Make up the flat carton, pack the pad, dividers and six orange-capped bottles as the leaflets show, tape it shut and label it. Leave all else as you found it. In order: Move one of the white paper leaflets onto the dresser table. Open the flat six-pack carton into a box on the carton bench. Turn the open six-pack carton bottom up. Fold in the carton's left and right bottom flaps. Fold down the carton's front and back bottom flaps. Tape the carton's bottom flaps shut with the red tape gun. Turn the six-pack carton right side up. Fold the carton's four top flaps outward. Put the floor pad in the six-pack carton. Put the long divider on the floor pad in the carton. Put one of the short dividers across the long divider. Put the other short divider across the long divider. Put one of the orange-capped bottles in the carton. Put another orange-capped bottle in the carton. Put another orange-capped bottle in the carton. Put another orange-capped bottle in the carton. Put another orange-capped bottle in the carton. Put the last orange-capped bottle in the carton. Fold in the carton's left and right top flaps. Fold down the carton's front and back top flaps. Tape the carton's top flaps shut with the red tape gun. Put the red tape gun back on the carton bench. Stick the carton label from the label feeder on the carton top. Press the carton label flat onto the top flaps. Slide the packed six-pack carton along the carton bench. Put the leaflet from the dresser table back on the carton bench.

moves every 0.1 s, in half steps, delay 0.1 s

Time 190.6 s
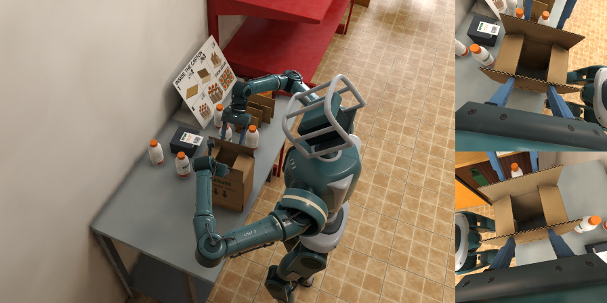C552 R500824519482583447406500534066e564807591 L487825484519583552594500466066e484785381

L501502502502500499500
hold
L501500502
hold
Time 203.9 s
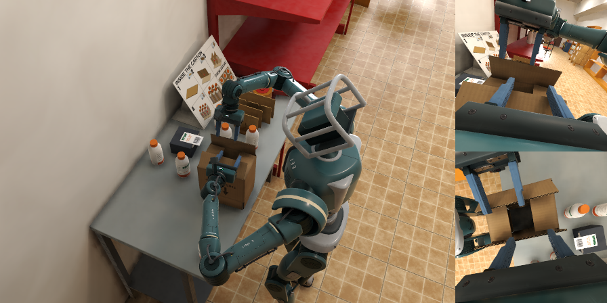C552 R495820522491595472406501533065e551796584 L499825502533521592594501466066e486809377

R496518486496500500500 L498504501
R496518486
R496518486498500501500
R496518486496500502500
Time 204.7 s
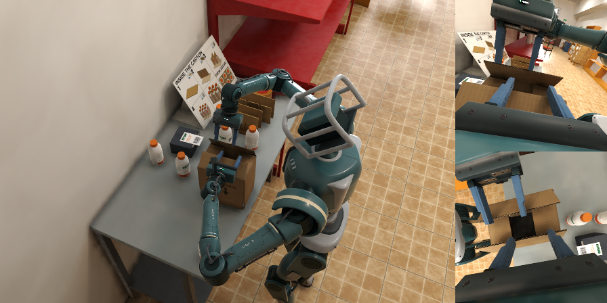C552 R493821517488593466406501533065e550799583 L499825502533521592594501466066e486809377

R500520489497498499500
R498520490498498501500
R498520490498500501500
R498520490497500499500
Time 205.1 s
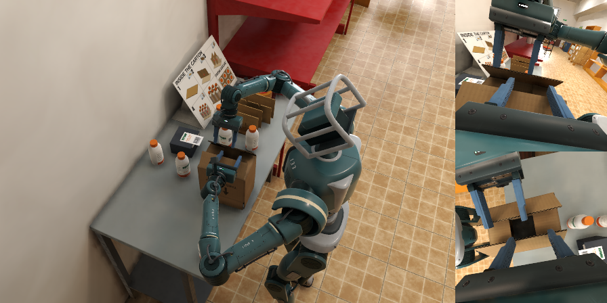C552 R492823514487592463406500533065e550800583 L499825502533521592594501466066e486809377

R498520490497498499500
R498518490498498501500
R499518492498500501500
R499518492496500500500
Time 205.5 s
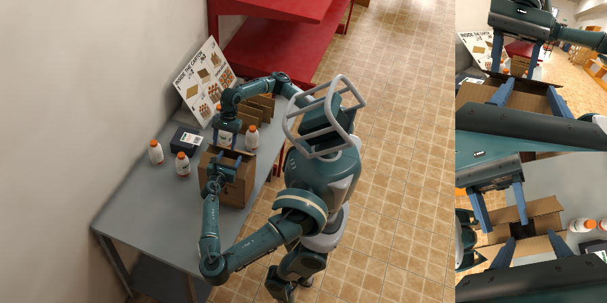C552 R492825513487591461406500533065e550802583 L499825502533521592594500466067e486809377

R499518492494500500500
R500518494494500502500
R500518494494500502500
R500516494494498500500
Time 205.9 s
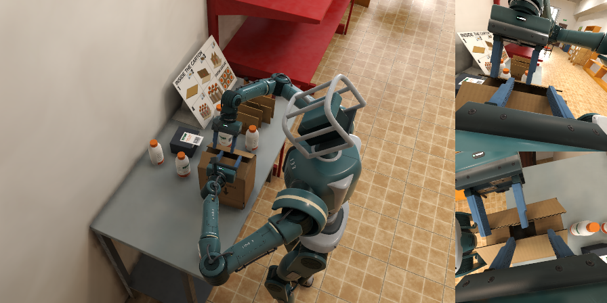C552 R491827511485589457406500533065e550804583 L499825502533521592594500466067e486809377

R500516496494498500500 L497508503500498500500
R498514496494500502500 L498510505502498499500
R498514496494500502500 L500514506
R498514496494500502500 L499514507502500499500
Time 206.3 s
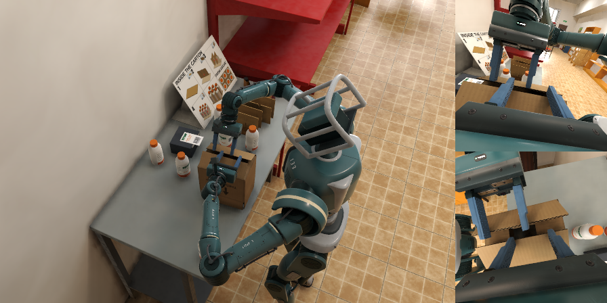C552 R491829510484586452406501533065e552807584 L499826503533520592594500466066e486811377

R497514499494500502500 L499516507502500499500
R497514499494500500500 L499516507502498499500
R499514498494500500500 L498516505502498499500
R500514500494500502500 L500514504502500499500
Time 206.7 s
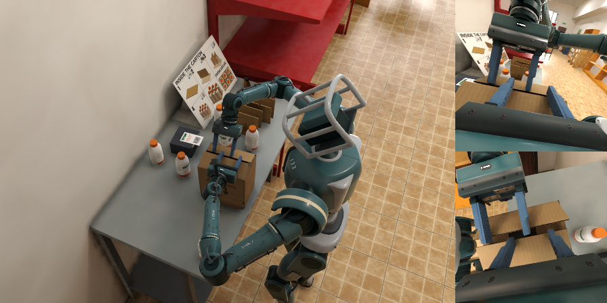C552 R491831509482583447406501533065e554810585 L500828504533518593594500466066e486814379

R498514501494500502500 L500514504502500499500
R499516503494500502500 L498516505502500499500
R499514503494500502500 L497516503502500499500
R499514503494500502500 L497516503502500499500
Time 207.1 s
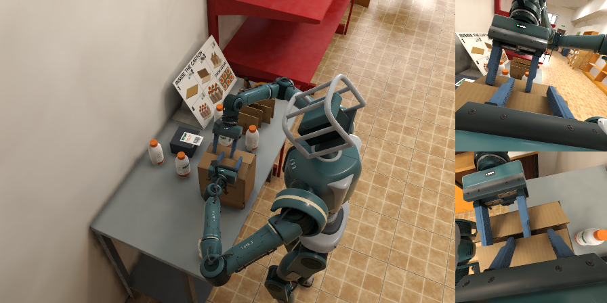C552 R491832509481581444406500533066e556812585 L500830505533516593594500466066e487816379

R499514503494500500500 L497516503502500499500
R500514504494500502500 L496516502502500499500
R500514504496500502500 L496514502502500499500
R500512504498500501500 L496512502
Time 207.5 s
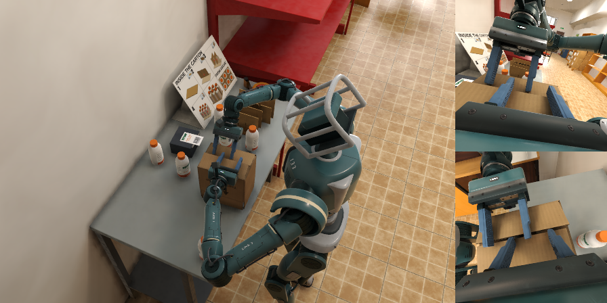C552 R491834510479577440406500533065e558814586 L500832506534513593594500466066e487820380

hold
hold
R499506503 L497506499504500498500
R498508501 L497510499506500498500
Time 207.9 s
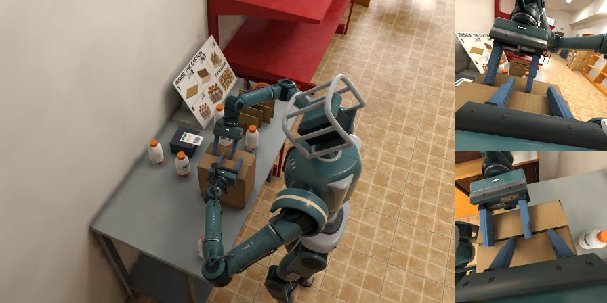C552 R491835510479577439406500533065e559815586 L500833506534512593594500466066e488823380

L497512499504500498500
L497512499
R499506503 L499508498
R497506503 L501506497
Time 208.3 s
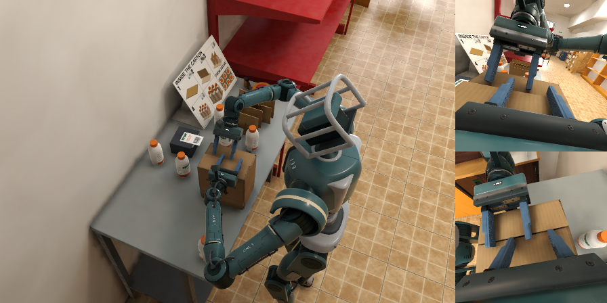C552 R491835509479577439406500533065e559815586 L500835506534510594594500466066e489825380

R495506504 L501504497500500500500
L503504497
R493506505
R493506505 L504502498
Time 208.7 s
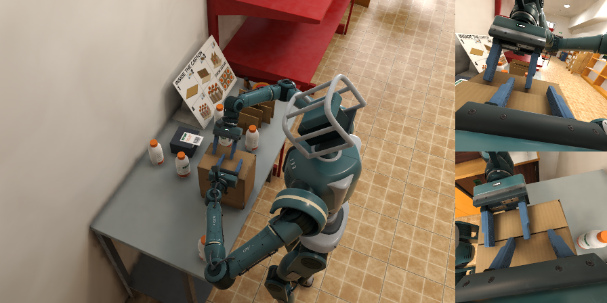C552 R490835510479577439406501533065e559815586 L501835506533509594594500466066e490826380

hold
L502504499
R497506503500500500500
hold
hold
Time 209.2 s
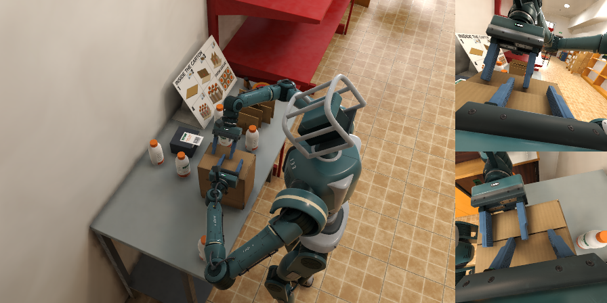C552 R490835510480576439405501532065e559816586 L501835506533509594594500466066e490826380

L500502500500500500500
L499504498504500498500
L501506497507500497500
L499506498509500496500
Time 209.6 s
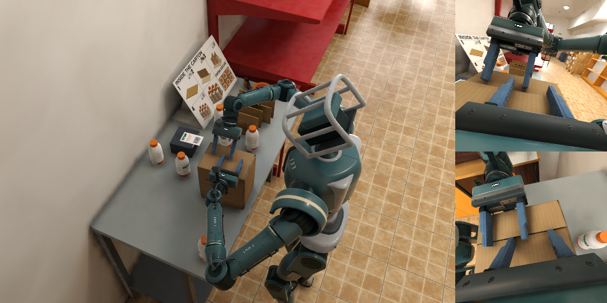C552 R490835510479576439405501532065e559816586 L501835506533506594594501467066e491828379

L499506498509500496500
L499506498507500497500
R496508502 L499508498
hold
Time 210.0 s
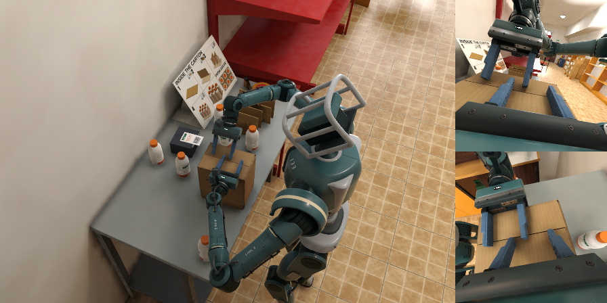C552 R490835510479576439405500532065e559816586 L501835505533501594594500467066e494833379

R498508501 L500510500
hold
R498510501 L499512498
hold
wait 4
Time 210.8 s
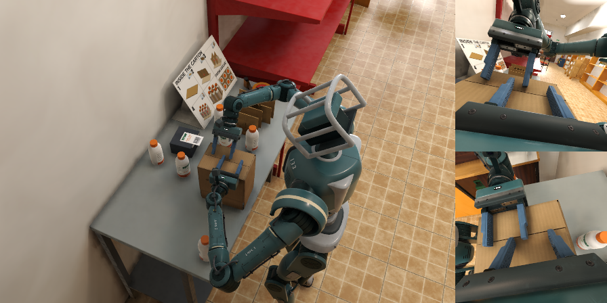C552 R490835510479576439405500532065e559816586 L501835505533501594594501467066e494832379

R497508503
L502512499
R495510504
R493510505 L504512498
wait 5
R495512504
R495514504
hold
R493514505 L503512497
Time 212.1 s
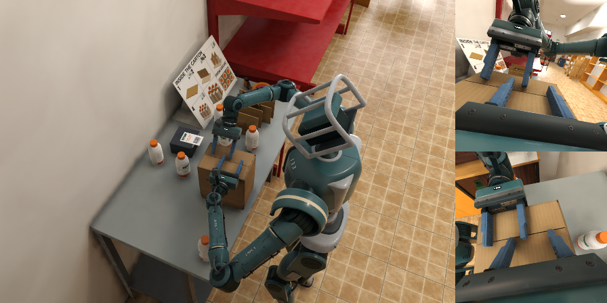C552 R490835510479576438405500532065e559816586 L501835505533501594594501467066e494832379

R492514506 L505512496
R490514506
L506512498
hold
hold
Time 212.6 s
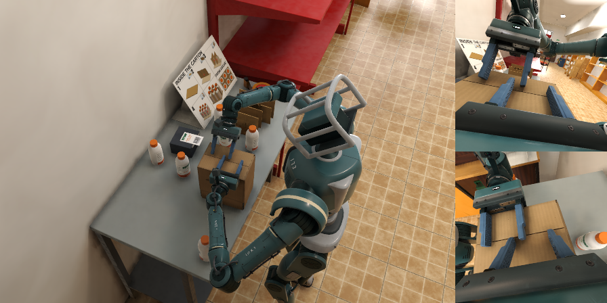C552 R489835510479576438405501532065e558816586 L501835505533501594594501467066e494832379

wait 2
E492499
E470496
E437491
E403486
E378482
